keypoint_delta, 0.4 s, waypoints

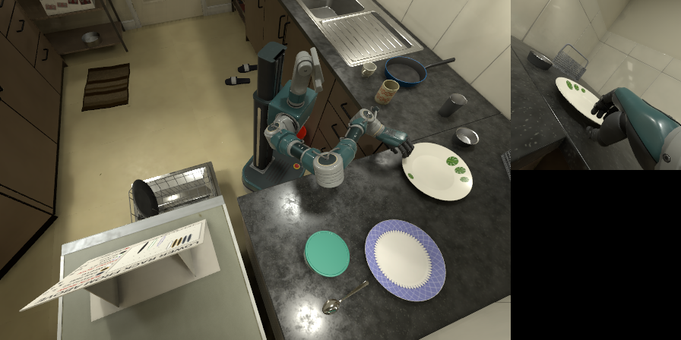R 627 833 551, 54 77 -34, 66 -63 -41, 25, tips 16 27 125, 21 67 125, 4 67 125, -13 67 121, -28 70 110. Base. Camera 1729, 1 88 48, 100 -1 0

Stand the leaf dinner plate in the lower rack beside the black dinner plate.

R526518483499502501504495498t499499500m500500500l500500500 B500500500
